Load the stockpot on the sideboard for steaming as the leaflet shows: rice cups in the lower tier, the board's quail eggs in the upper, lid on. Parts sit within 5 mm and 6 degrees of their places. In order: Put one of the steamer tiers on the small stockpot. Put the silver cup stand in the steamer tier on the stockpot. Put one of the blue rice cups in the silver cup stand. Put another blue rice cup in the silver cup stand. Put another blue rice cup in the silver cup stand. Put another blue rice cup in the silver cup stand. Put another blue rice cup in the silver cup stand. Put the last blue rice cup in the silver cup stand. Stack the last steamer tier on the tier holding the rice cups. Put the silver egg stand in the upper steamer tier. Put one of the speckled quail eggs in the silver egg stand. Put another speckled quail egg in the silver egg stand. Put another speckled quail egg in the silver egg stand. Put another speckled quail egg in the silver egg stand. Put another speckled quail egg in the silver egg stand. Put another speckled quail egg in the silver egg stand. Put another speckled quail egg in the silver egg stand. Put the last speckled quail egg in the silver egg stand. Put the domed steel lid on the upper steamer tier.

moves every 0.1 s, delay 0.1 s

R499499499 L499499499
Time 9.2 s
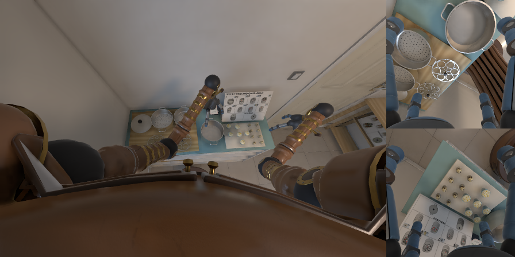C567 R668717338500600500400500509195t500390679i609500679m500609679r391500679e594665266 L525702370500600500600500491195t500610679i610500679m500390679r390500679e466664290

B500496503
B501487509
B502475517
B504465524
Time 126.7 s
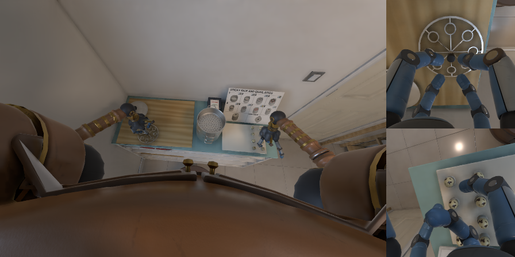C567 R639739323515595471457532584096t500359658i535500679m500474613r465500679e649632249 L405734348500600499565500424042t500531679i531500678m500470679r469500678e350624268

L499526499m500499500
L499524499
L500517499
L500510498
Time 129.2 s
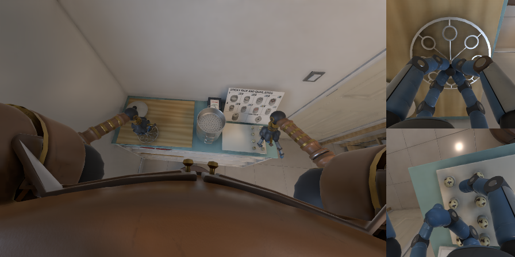C567 R639739322515595471457532584096t500359658i535500679m500474613r465500679e649632249 L404743348500600499565500424013t500516679i517500679m500483679r483500679e353628269

L500456500e487482498
L502449499m500519489e486480499
L505447499e487480502
L509448500e489482505
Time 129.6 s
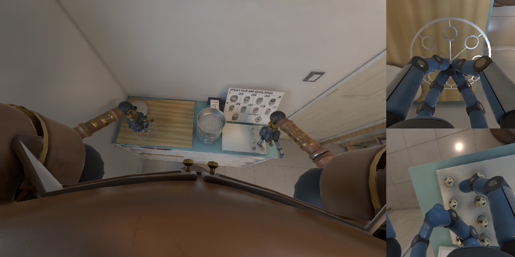C567 R639739323515595471457532584096t500359658i535500679m500474613r465500679e649632249 L405723348500600500565500424013t500516679i517500679m500483679r483500679e347620268

L513449500e492484509
L519452501e495487514
L526454501e499491519
L533459501e503495525
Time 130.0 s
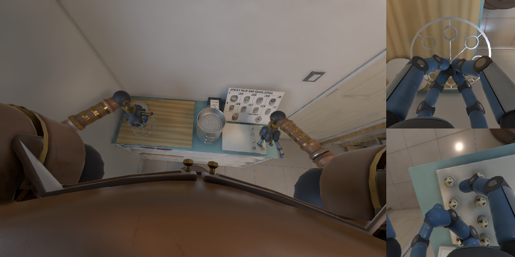C567 R639739323515595471457533584096t500359658i535500679m500474613r465500679e649632249 L412704349500600500565500424013t500516679i517500679m500483679r483500679e345615270

L538464501e507499530
L543470501e512504535
L548476501e518508540
L550483501500501500500
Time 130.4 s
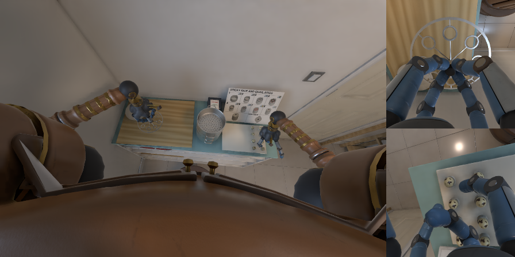C567 R639739323515595471457533584096t500359658i535500679m500474613r465500679e649632249 L431688350500600500565500424013t500516679i517500679m500483679r483500679e349615286

L552488501
L552492501
L552496501e533514540
L552499501e536512540
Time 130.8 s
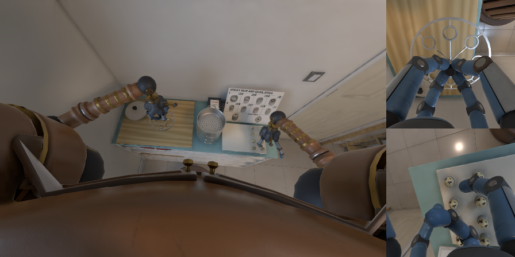C567 R639739322515595471457533584096t500359658i535500679m500474613r465500679e649632248 L451684350500600500564500423013t500516679i517500679m500483679r483500679e358620299

L552499501e539513537
L552499501500501499500e541513534
L552500501e539501539
L551499501e538491542
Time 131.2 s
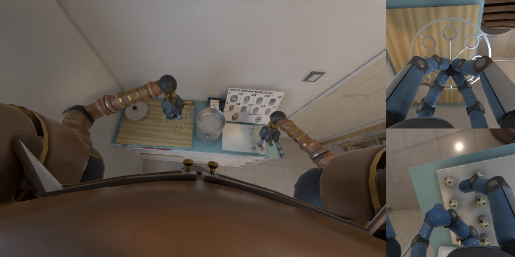C567 R638739322515595471457532584096t500359658i535500679m500474613r465500679e649632248 L477684352500600499564499423013t500516679i517500679m500483679r483500679e379625320

L551499501e542494537
L551499501501501499500e545502529
L551500501e547505524
L551500501e548504521
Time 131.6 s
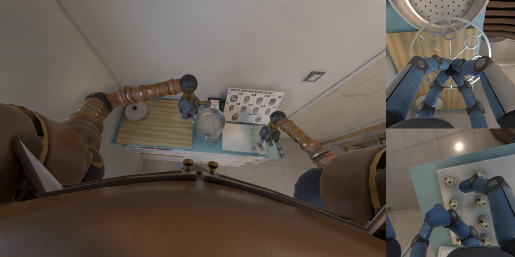C567 R638739322515595471457532584096t500359658i535500679m500474613r465500679e648632248 L500684352499600499563500422013t500516679i517500679m500483679r483500679e399625334

L551500501e548502519
L550501501e548500517
L549502502e548499514
L542503501e541499510
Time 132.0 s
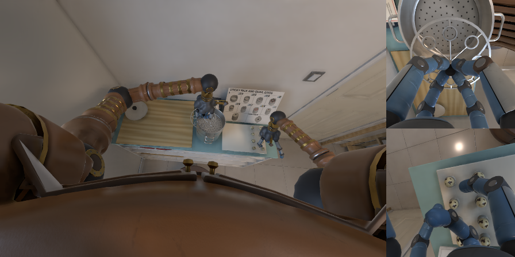C567 R638739322515595471457532584096t500359658i535500679m500474613r465500679e648632248 L520685353499600499563500422013t500516679i517500679m500483679r483500679e415625340

L530505500e529500505
L516505500501501499500
L504502501
hold
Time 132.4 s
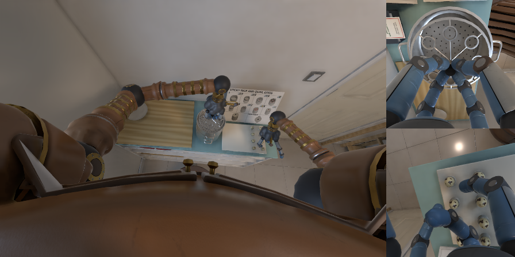C567 R638739322515595471457532584096t500359658i535500679m500474613r465500679e648632248 L532688354499600499562500422013t500516679i517500679m500483679r483500679e428625343

hold
L499499499
R500500498500498500500 L499506498500499499500
R500502497500495500500 L499517498500498499500
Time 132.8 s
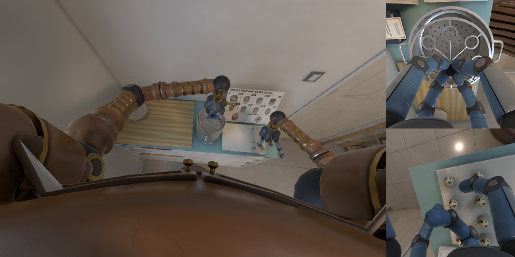C567 R638740322515595471456532584096t500359658i535500679m500474613r465500679e648632248 L532689354500600499563500422013t500516679i517500679m500483679r483500679e428626343

R499505496500491500500 L498529498e501510493
R498507494500487500500 L498538498i482499489r516501491e503511492
R498508493500485500500 L499536498e503512491
R498508493500484500500 L499525499e503508494
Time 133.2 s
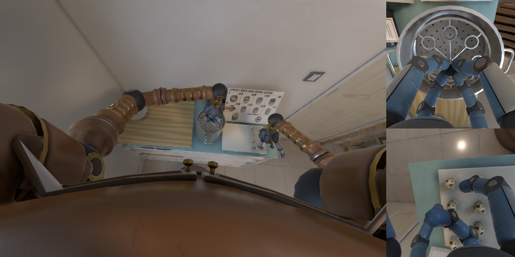C567 R638743320520595474441533574096t500359658i535500679m500474613r465500679e649630248 L532704354500600499564499423013t500516679i517500679m500483679r483500679e428631339

R501511492500486500500 L499514499
R504518491500490500500 L498510499
R505520492501495500500 L498506499
R503516494 L499502499
